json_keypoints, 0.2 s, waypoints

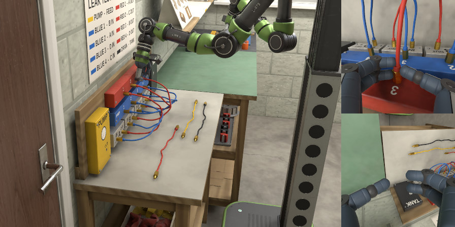R 330 -377 1140, 23 37 -90, -14 93 35, 25, tips 0 -22 130, 12 20 131, -12 20 130. L 640 108 1054, 9 -26 -96, 12 96 -25, 6, tips 0 11 127, 12 -11 131, -12 -13 131. Base. Camera 192 1701 1614, 18 -90 -40, -98 -20 2
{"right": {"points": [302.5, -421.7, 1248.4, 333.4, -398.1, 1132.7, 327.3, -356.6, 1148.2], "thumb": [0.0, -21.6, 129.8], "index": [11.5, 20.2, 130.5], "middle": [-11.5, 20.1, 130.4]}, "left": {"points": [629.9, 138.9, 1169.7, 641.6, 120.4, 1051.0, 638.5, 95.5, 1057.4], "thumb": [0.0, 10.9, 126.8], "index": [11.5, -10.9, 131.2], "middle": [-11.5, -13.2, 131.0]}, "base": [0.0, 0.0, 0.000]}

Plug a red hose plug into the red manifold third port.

{"right": {"points": [313.6, -401.8, 1222.6, 344.8, -384.6, 1105.9, 345.2, -342.4, 1120.8], "thumb": [0.0, -21.9, 129.4], "index": [11.5, 20.6, 130.4], "middle": [-11.5, 20.8, 130.1]}, "left": {"points": [629.5, 140.1, 1169.5, 640.6, 119.8, 1051.2, 638.0, 98.2, 1056.8], "thumb": [0.0, 13.9, 126.8], "index": [11.5, -12.9, 129.2], "middle": [-11.5, -13.2, 129.1]}, "base": [0.5, 0.0, 0.000]}
